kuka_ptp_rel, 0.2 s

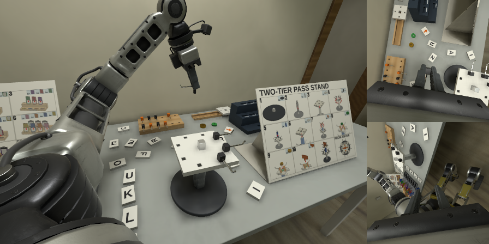R joints 128 63 -102 120 -31 69 40, 304 -108 1012, -17 68 -71, 18 -69 -71, 36. L joints 93 68 -50 93 86 -110 -6, 454 403 1031, 39 -6 -92, -45 -88 -13, 13. Torso joints 256. Base. Head 48 29. Camera 101 68 1155, 58 65 -49, 74 -67 0

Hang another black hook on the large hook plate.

R: PTP_REL {A1 0.04, A2 -0.04, A3 0.03, A4 -0.08, A5 0.06, A6 0.06, A7 0.02}
L: PTP_REL {A1 5.34, A2 -0.52, A3 -5.36, A4 3.49, A5 9.63, A6 -0.48, A7 -10.04}
L: GRIP(0.0)
